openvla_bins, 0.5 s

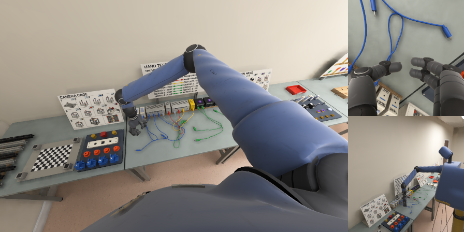R -267 112 930, 4 59 81, -65 63 -43, 18, tips 0 -21 159, 15 20 160, -15 19 160. Base. Head -12 52. Camera 875, 0 -61 -79

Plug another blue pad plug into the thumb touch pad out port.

130 160 105 125 84 75 29 128 128 128 128 128 128 128 128 128 128 128 128 128 128
